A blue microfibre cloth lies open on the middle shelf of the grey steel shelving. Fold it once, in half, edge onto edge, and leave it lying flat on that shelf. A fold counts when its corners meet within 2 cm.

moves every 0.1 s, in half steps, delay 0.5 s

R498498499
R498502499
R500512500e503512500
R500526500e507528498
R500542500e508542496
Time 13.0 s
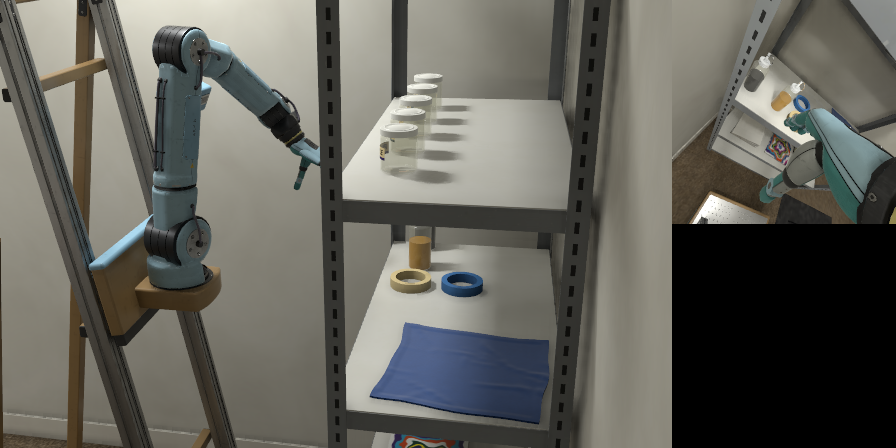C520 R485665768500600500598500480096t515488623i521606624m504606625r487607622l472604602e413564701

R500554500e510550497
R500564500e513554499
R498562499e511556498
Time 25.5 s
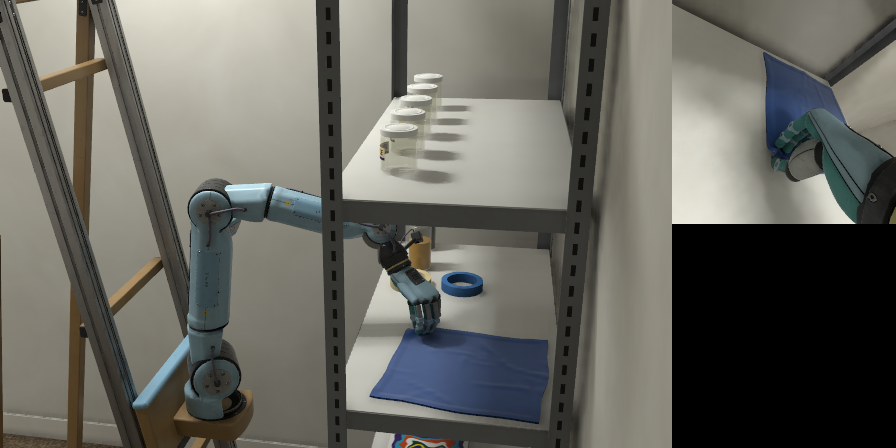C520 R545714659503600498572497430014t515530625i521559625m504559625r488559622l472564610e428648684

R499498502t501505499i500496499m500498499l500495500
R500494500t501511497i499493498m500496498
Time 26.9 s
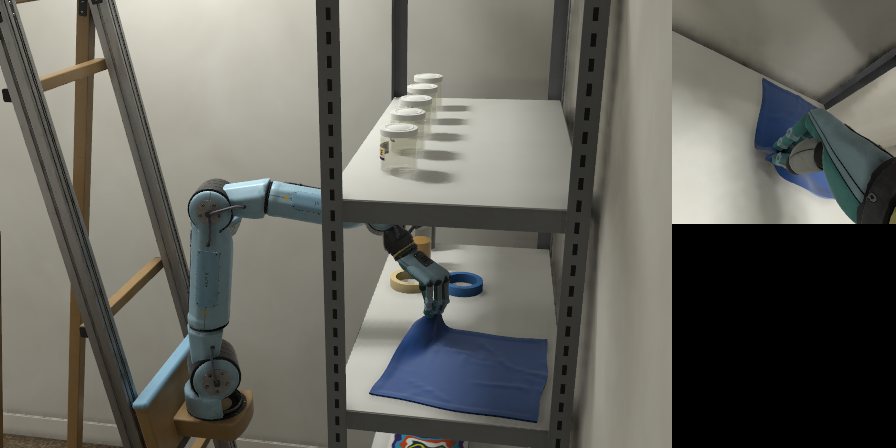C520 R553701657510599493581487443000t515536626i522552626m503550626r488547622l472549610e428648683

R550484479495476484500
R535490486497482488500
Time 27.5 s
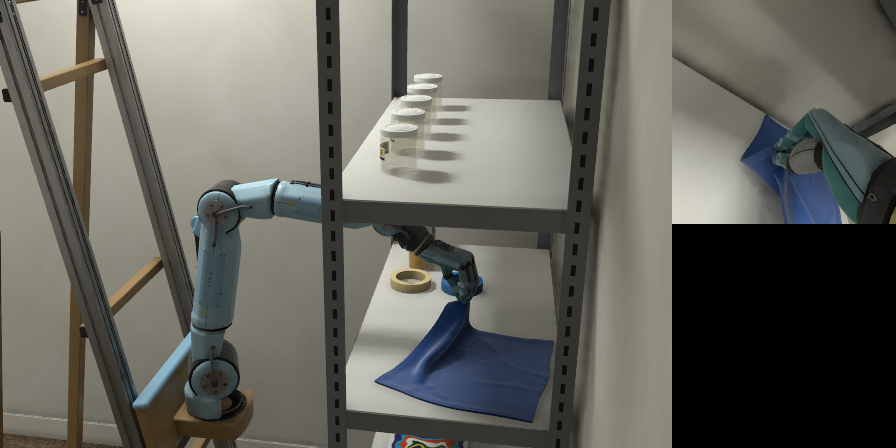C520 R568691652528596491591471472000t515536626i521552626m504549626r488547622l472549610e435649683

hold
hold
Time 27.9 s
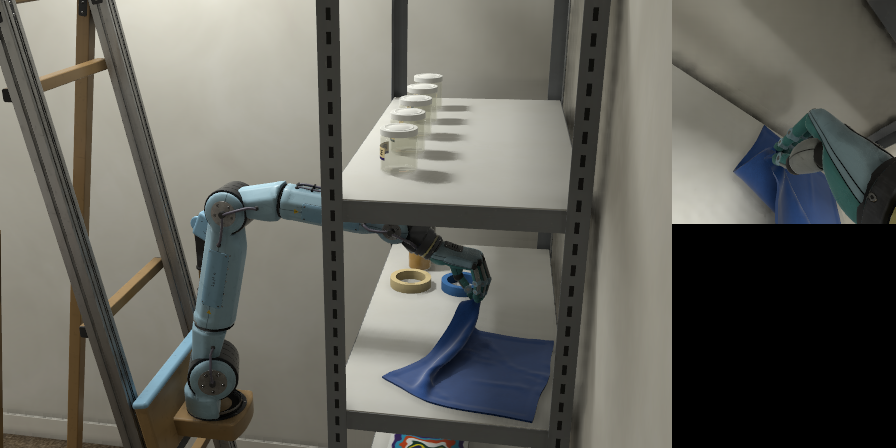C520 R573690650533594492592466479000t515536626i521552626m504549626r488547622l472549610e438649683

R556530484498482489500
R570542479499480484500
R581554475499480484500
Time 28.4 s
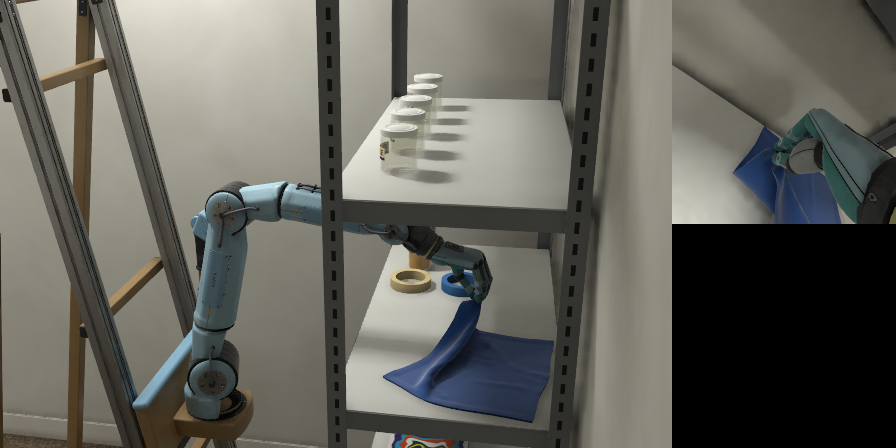C520 R574690650534594493592465481000t515536626i521552626m504549626r488547622l472549610e439649683

R560554479500490490500
R542540486
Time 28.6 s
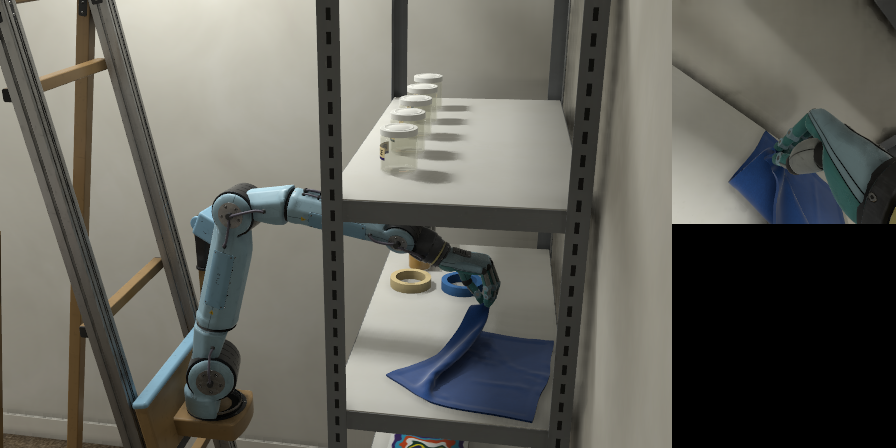C520 R580693649538593494591462486000t515536626i521552626m504549626r488547622l472549610e442650682

R528528493
R515516496500498497500
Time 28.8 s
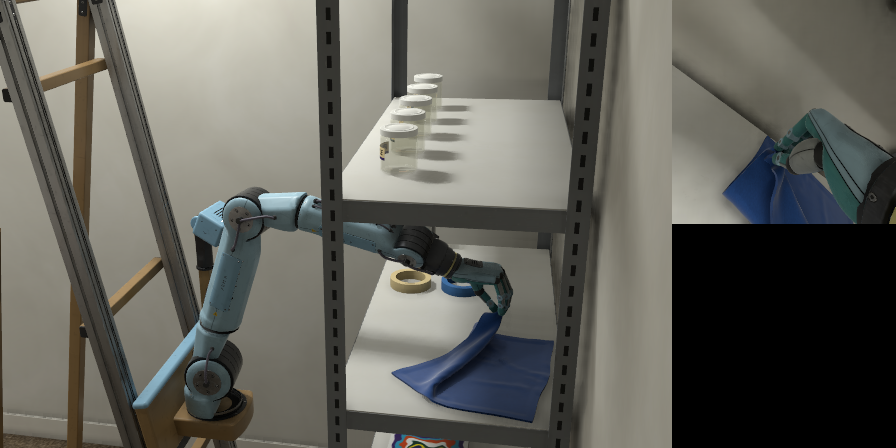C520 R585696647541591496591459490000t515536626i521552626m504549626r488547622l472549610e448652679

hold
R502500501
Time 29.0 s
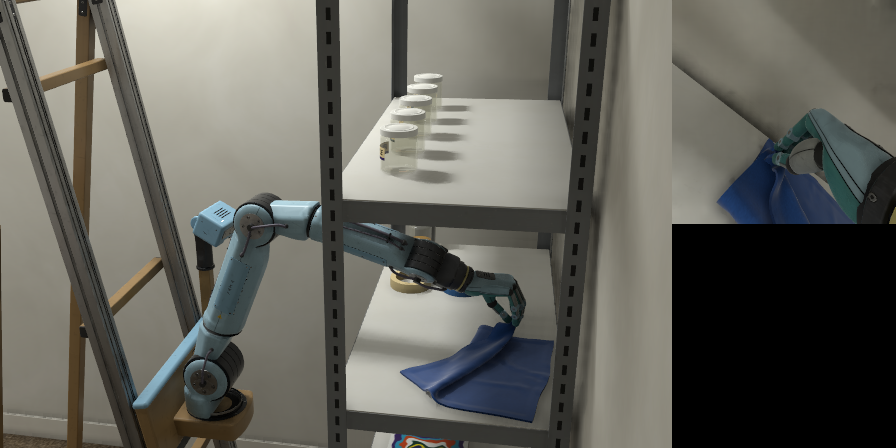C520 R593703645545589498589455495000t515536626i521552626m504549626r488547622l472549610e455654675

hold
hold
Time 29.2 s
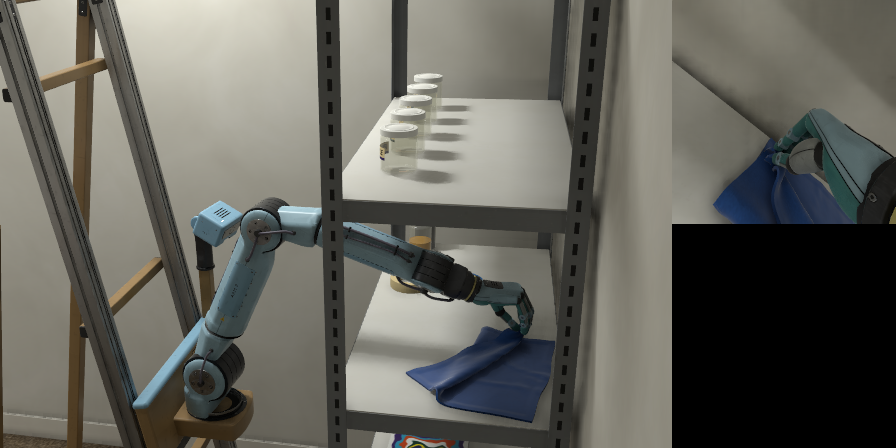C520 R597707643546589499589454497000t515536626i521552626m504549626r488547622l472549610e459656672

hold
R499484502
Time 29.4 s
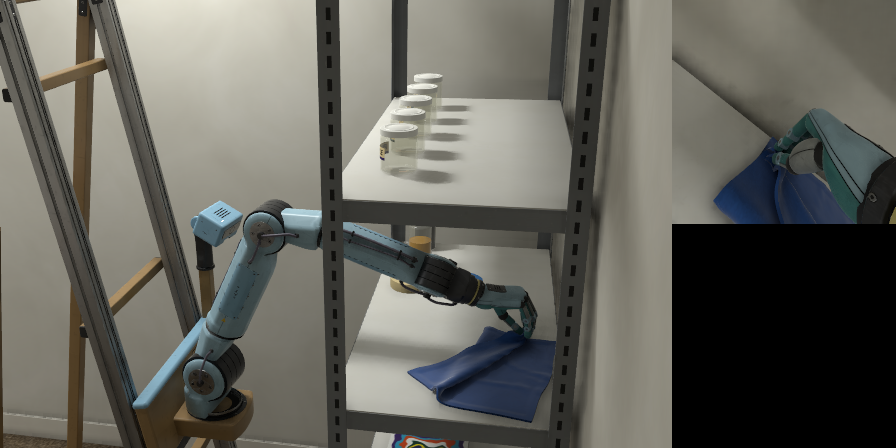C520 R598708643546589499589454497000t515536626i521552626m504549626r488547622l472549610e461657671

R500470500
R502460501
R503460500
R506476499
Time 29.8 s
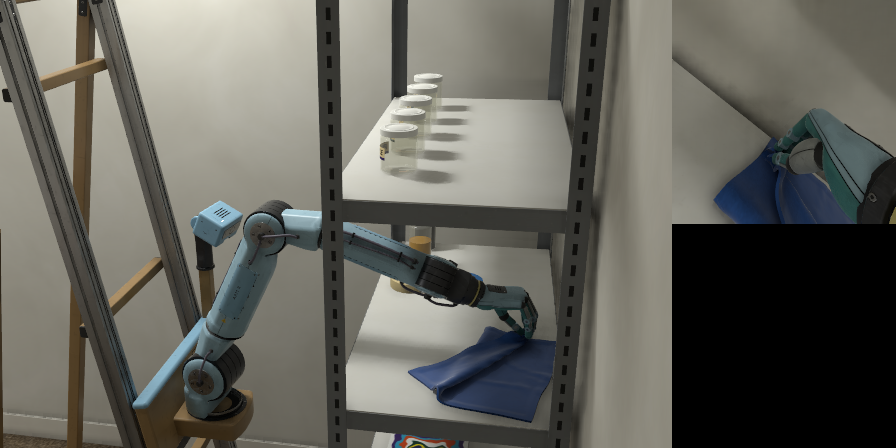C520 R598708643547588499588453497000t515536626i521552626m504549626r488547622l472549610e461657670

R507494498
R510514497
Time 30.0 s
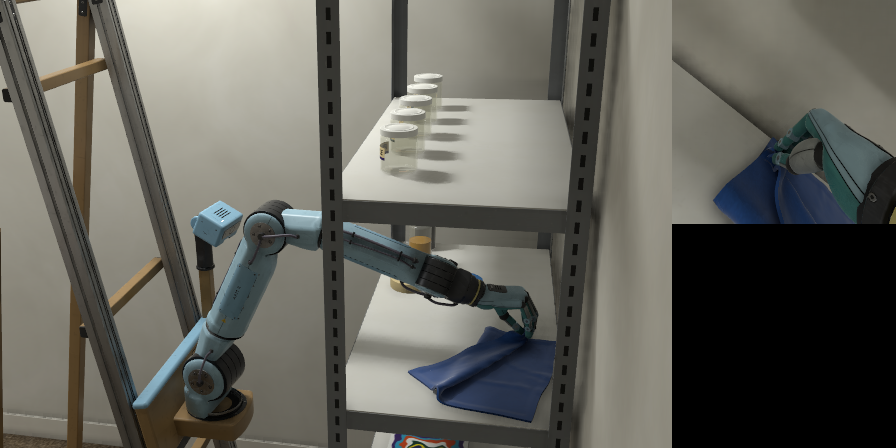C520 R598708643547588499588453497000t515536626i521552626m504549626r488547622l472549610e461657670

R508524496
R507528498
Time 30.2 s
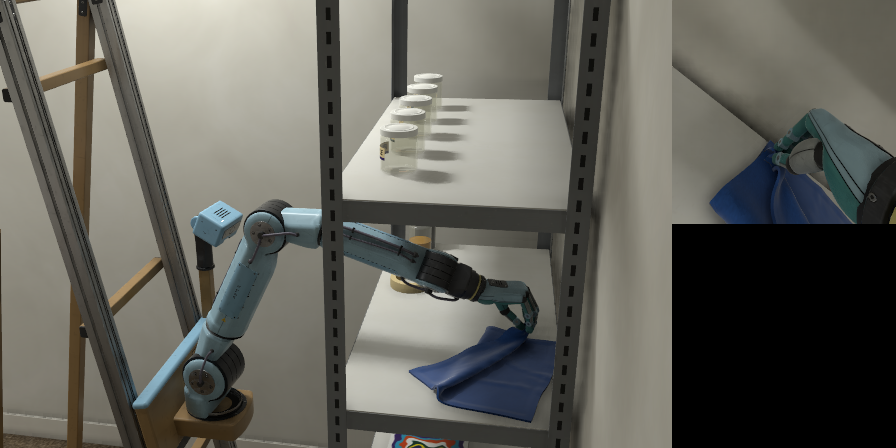C520 R599704643547588499588453497000t515536626i521552626m504549626r488547622l472549610e461657671

R503526500
hold
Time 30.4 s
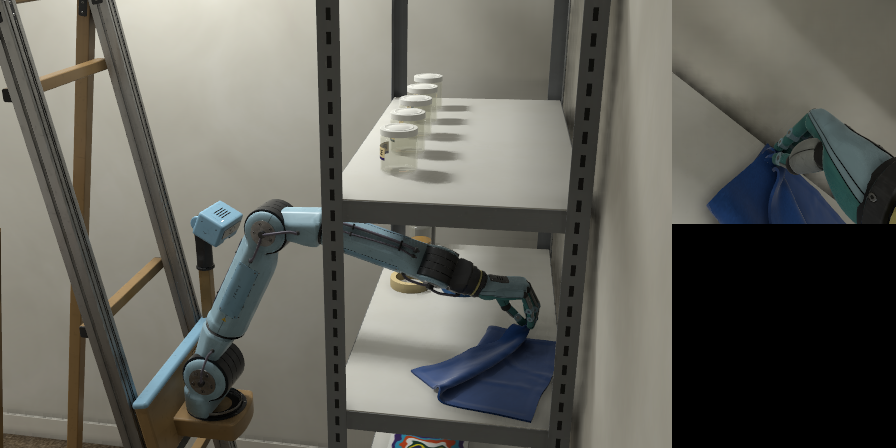C520 R599702643547588499588453497000t515536626i521552626m504549626r488547622l472549610e461657672

R500508500
hold
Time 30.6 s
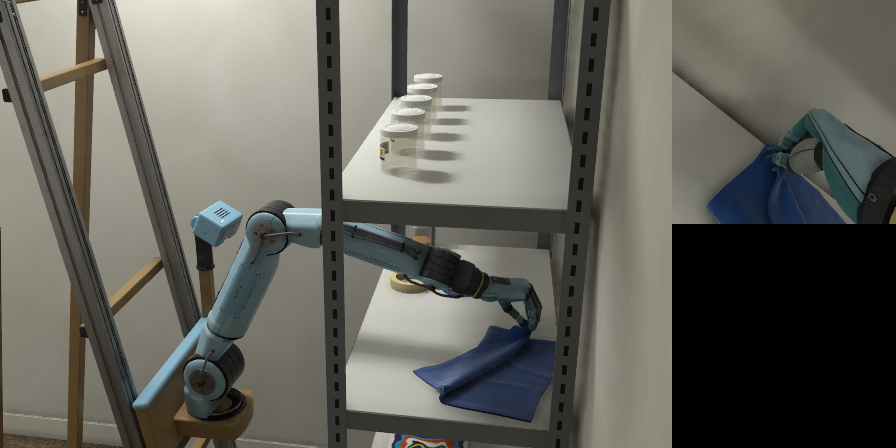C520 R600703642547588499588453497000t515536626i521552626m504549626r488547622l472549610e462657671

hold
hold
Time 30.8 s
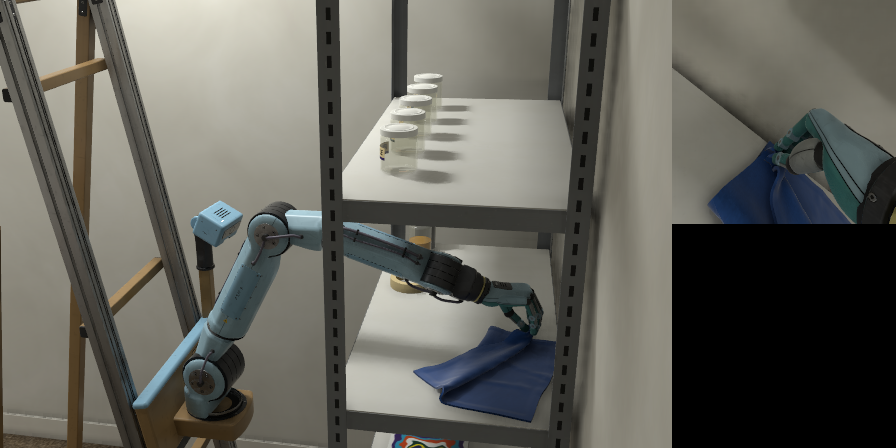C520 R601706642547588499588453497000t515536626i521552626m504549626r488547622l472549610e463658670

hold
Rt501514495i500493497m500499498r500503500l499502500
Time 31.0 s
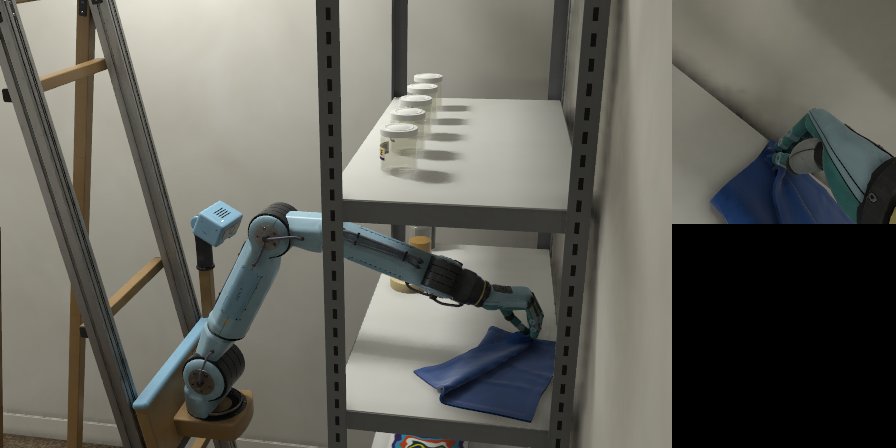C520 R601708642547588499588453497000t515536626i521552626m504549626r488547622l472549610e463658670

Rt500501498i501506501m500510500r499511501l498513501
Rt499486499i500518501m500521500r499522502l500520501
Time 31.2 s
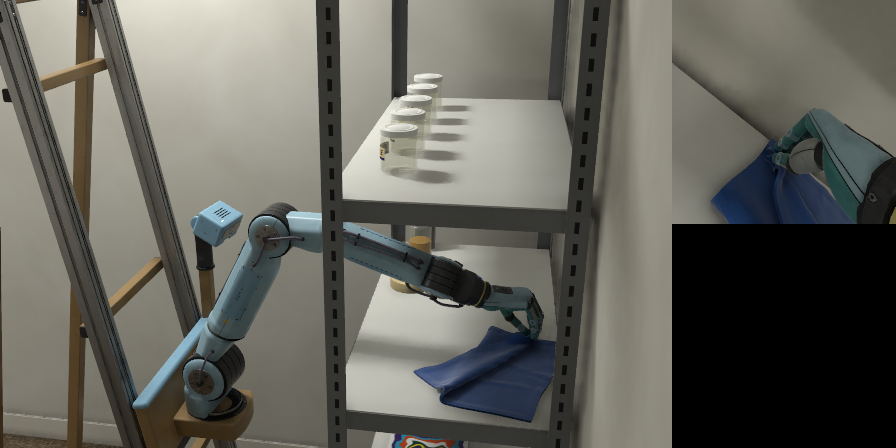C520 R601708642547588499588453497000t515536626i521552626m504549626r488547622l472549610e463658669

Rt500482499i500520500m500524501r500522500l500523500
Rt500482500i500521498m500517500
Rt500490500i500512498m500509499r501509498l501509499
Rt500497500r500506499l501506499
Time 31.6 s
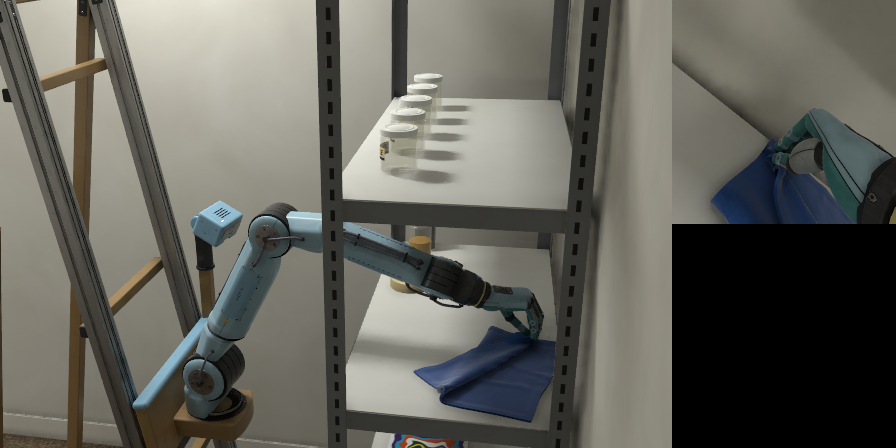C520 R601708642547588499588453497000t516536626i521552626m504550626r488547622l472549609e463658669

Rt500499500
hold
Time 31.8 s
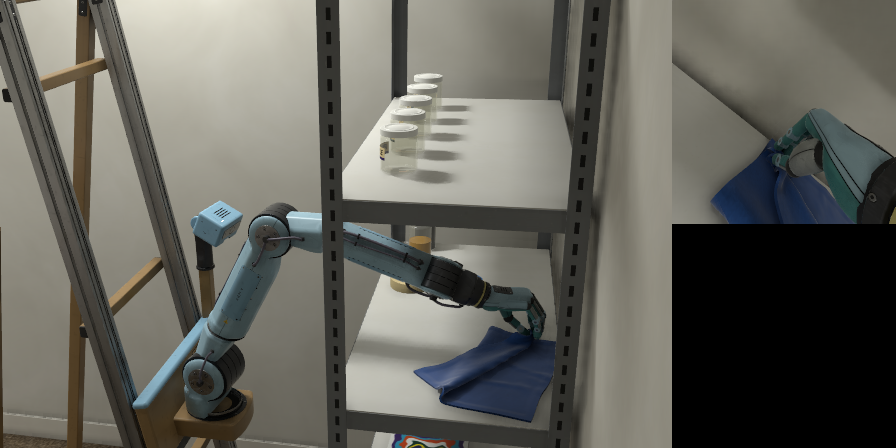C520 R601708642547588499588453497008t515534625i521557627m504559626r487558623l471560611e464658669

Rr500501500
R493486500499502502500
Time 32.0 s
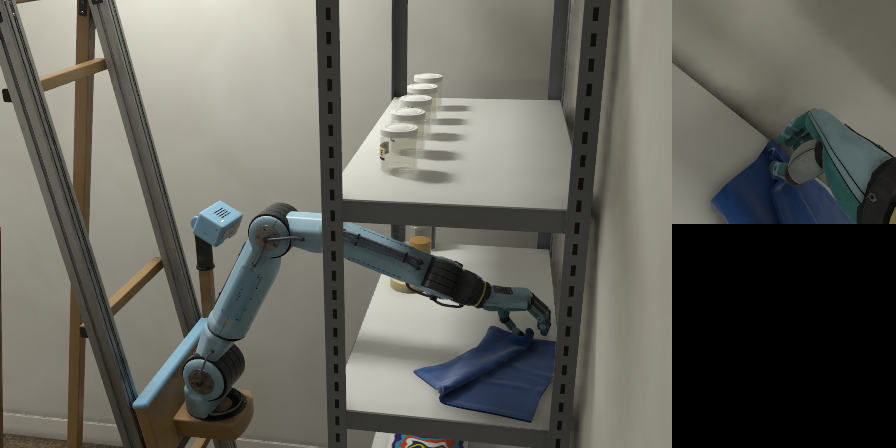C520 R601708642547588499588453497036t515521625i521571626m504573626r487570622l471573610e463658669

R486466495
R468450486498502506500
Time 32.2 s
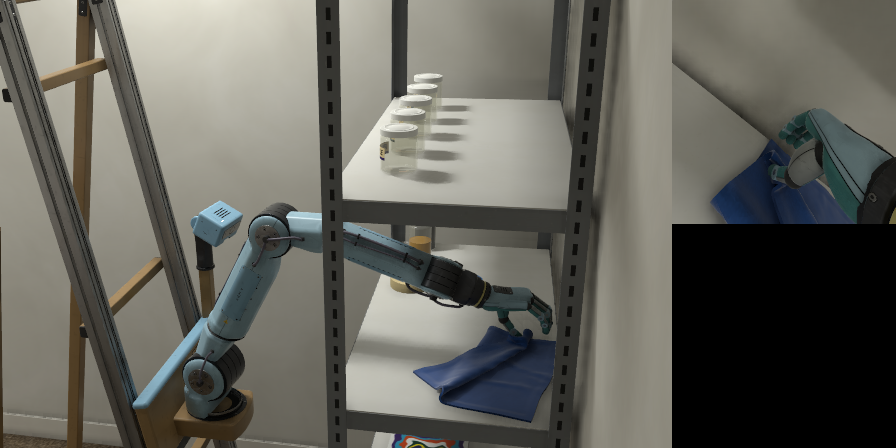C520 R601708642547588499588453497043t515518625i521576625m504576625r488573622l472576610e463658669

R443444473499502512500
R418448460500504520500
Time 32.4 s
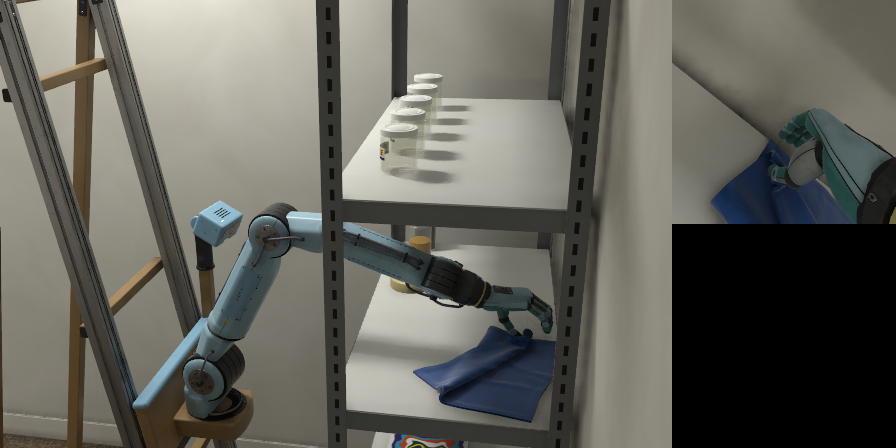C520 R601708642547588499588453497044t515517624i521576625m504577625r487576622l472579609e463658669

R399460448501508526500
R389472441501510528500
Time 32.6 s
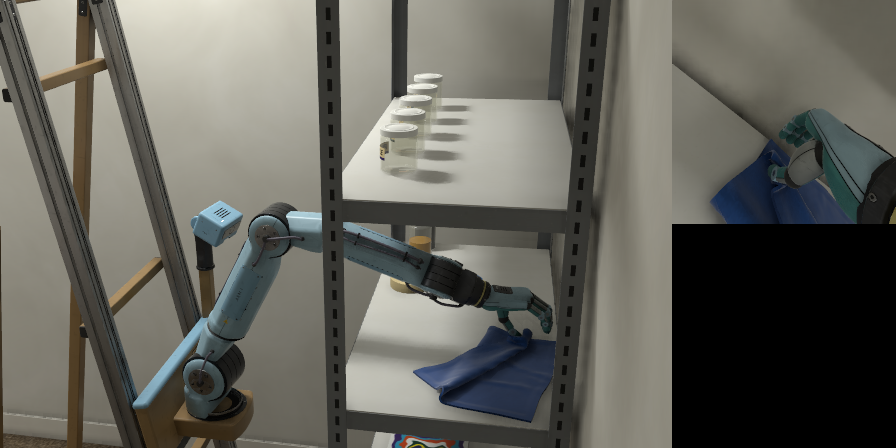C520 R601708642546589498589454497044t515517624i521576625m504577625r487577622l472579609e463658670

R383486439502510531500
R382498438502508531500
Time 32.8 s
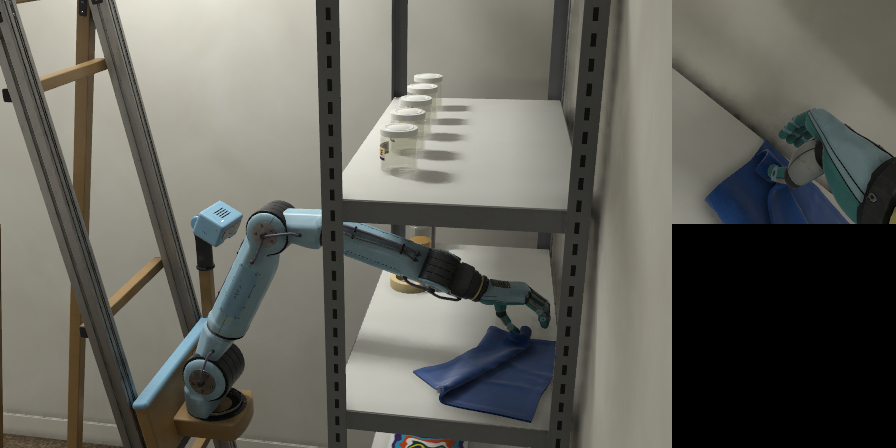C520 R599705641546589498589454497044t515517625i521576625m504577625r487577622l472579609e462657671

R383510439502508531500
R383520439503508530500
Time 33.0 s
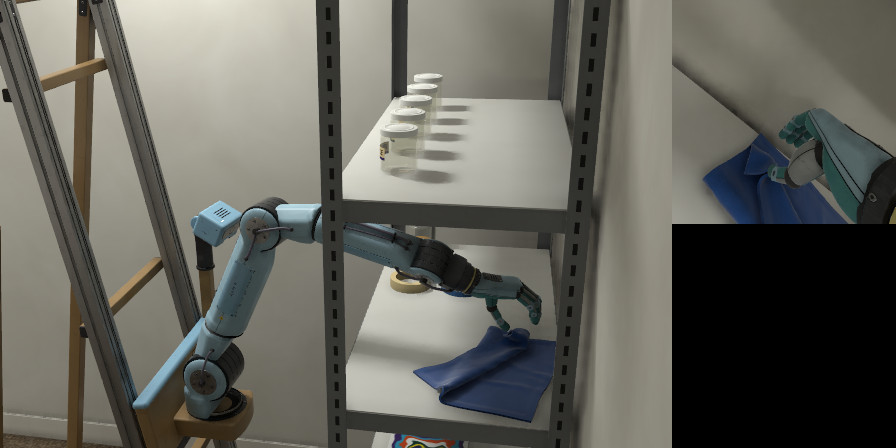C520 R593700638542591498591458496044t515517625i521576625m504577625r487577622l472579609e459656673

R385530440504508528500
R394538445504506525500
